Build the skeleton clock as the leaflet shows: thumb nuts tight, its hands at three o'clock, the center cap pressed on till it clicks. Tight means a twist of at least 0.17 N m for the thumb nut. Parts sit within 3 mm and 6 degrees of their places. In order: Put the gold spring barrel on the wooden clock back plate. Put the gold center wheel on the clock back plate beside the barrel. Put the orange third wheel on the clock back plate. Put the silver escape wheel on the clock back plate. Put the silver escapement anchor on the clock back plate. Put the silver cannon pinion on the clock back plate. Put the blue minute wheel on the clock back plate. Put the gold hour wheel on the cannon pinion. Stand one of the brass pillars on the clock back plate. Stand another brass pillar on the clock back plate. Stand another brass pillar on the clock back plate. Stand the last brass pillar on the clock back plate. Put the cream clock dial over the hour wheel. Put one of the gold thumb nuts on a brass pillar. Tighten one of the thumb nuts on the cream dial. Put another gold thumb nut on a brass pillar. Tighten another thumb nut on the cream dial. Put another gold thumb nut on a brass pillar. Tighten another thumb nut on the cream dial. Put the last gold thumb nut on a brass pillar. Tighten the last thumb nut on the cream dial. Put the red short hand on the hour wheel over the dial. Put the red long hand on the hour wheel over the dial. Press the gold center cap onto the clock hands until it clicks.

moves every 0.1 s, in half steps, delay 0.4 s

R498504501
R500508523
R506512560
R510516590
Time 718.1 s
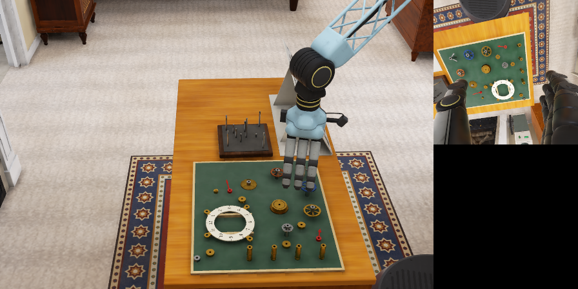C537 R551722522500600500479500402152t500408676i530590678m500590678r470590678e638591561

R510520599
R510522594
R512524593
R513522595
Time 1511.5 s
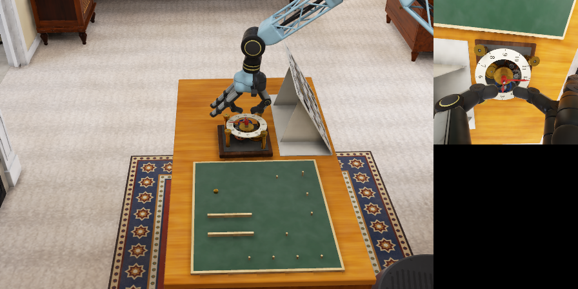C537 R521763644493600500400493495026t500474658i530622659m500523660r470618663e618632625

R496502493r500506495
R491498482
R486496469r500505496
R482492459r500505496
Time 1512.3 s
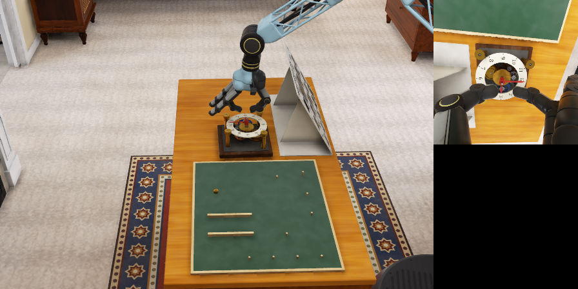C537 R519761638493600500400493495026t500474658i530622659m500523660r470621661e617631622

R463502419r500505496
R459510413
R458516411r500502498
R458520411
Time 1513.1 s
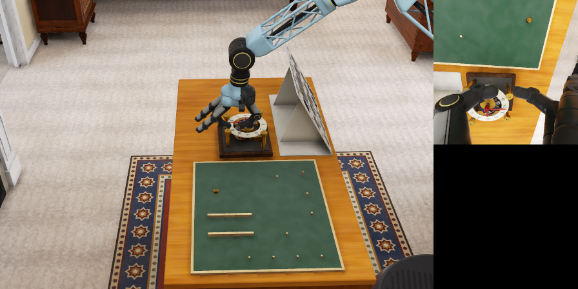C537 R508761610494600500400494495026t500474658i530622659m500523660r470625657e607632607

R465544426
R470550431
R475552443499502503500
R479558450
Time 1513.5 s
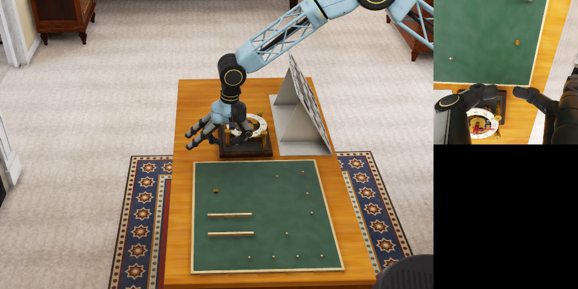C537 R500767591494600500400494495026t500474658i530622659m500523660r470625657e599638598

R481558460
R485560472
R490558483
R496554489
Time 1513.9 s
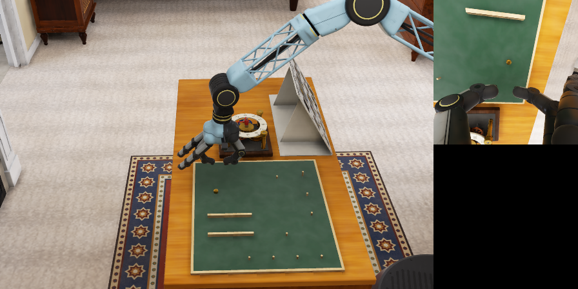C537 R495776579493600499400493496026t500474658i530622659m500523660r470625657e593646591

R498538492
R499522494
hold
hold
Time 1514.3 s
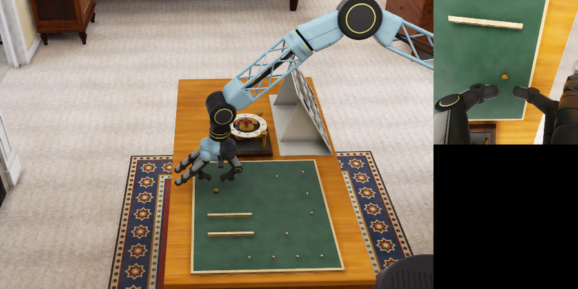C537 R493787574493600499400493496026t500474658i530622659m500523660r470625657e588653588

hold
R496516500
R494528501
R496532500
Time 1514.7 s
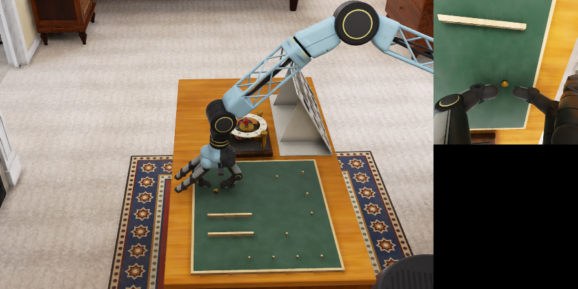C537 R493790573493600499400493496026t500474658i530622659m500523660r470625657e588654587

R497522502
R498512501
hold
hold
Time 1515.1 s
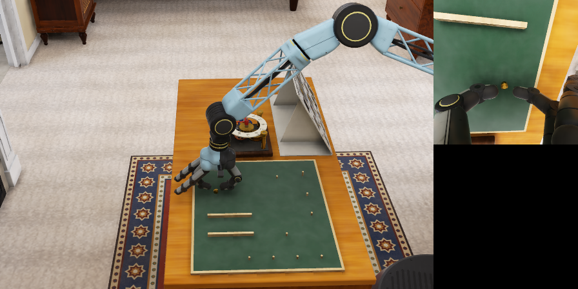C537 R493794573493600499400493496026t500474658i530622659m500523660r470625657e587657587

hold
R500504500t500502500i500502498m500498500
R500506500t500505500m500495500
Rt500505500m500495500
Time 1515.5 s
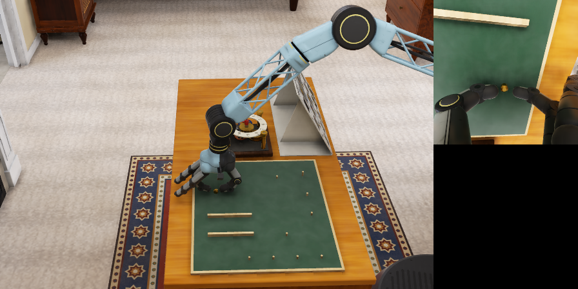C537 R493795573493600499400493496026t500474658i530622659m500523660r470625657e586658587

Rt500504500i500503497m500495500
Rt500503500m500495500
Rt500503500m500495500
Rt500504500m500495500
Rt500504500m500495500
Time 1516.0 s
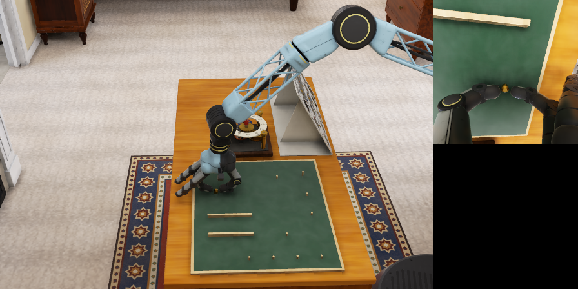C537 R493795573493600499400493496016t500479658i530621661m500518660r470625657e587658587

Rt500504500m500498500
Rt500501498m500497498r500499501
Rt500502497i500499500m500495496r500493505
Ri500496503r500493506
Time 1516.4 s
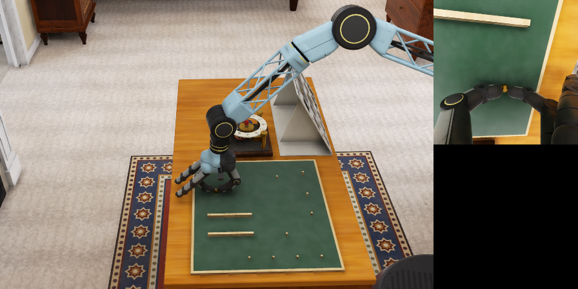C537 R493795573493600499400493496008t500482659i530620661m500514661r470625657e587657587

Rt500503499i500495504m500494498r500492506
Rt500503499i500497502m500495498r500492506
Ri500499501r500492506
Rr500492505
Ri500501499r500492505
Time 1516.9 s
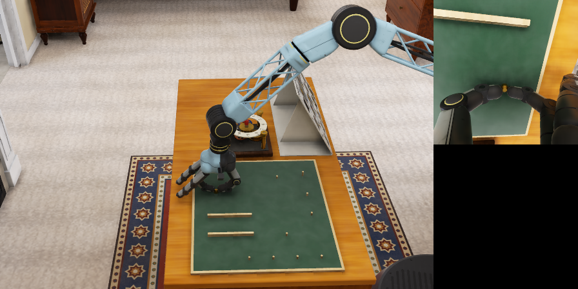C537 R493795573493600499400493496008t500482658i530613667m500513660r470618663e587658587

Rr500492505
R498504501r500493504
R497498502
R497490502
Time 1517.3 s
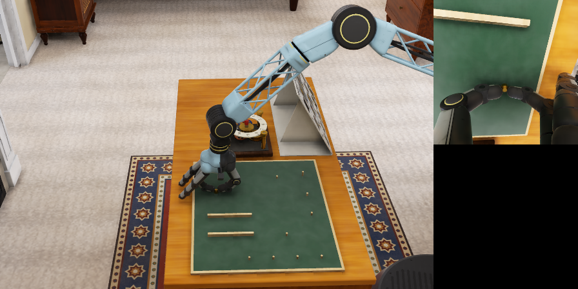C537 R493795573493600499400493496008t500482658i530611669m500513660r470607670e587657587

R497482502
R498482501
R498484501
R498484501e514474508
